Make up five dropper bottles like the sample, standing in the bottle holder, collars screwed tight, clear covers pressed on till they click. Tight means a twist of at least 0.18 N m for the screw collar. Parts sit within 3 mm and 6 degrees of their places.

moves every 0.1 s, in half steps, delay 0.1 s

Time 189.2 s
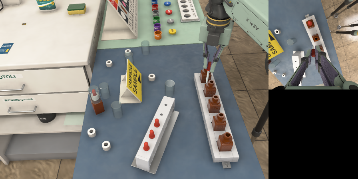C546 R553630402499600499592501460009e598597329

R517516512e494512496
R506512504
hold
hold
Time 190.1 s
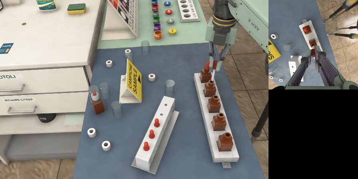C546 R557634406500600500592500460009e596599329

R499522503
R501524502
R500524500
R500520500
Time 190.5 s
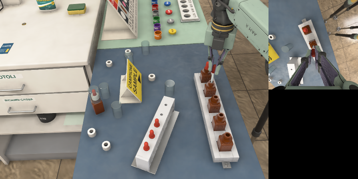C546 R557638406500600500592500460009e595601328

R500516500
R500512500
hold
hold
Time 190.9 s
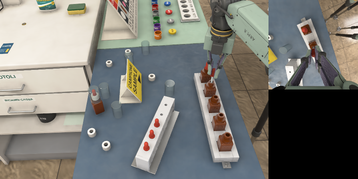C546 R557642406500600500592500460009e595603328

hold
R500504500
R500510500
R502518499
R502522499
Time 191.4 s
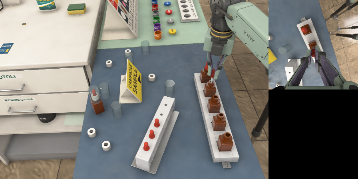C546 R557643406500600500592500460009e595604327

R500522500
R498522501
R501518502
R501514502
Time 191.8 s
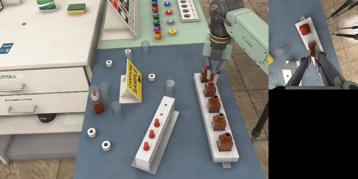C546 R557648406500600500592500460009e595606327

hold
hold
R500502500500500500516
hold
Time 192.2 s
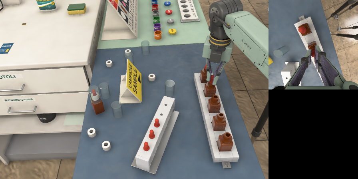C546 R557650407500600500592500460009e595606326

hold
hold
hold
hold
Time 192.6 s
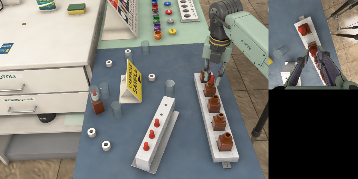C546 R557650407500600500592500460026e595606326

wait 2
R500484500e504488503
R499468503e505480506
R496450500
R487442491
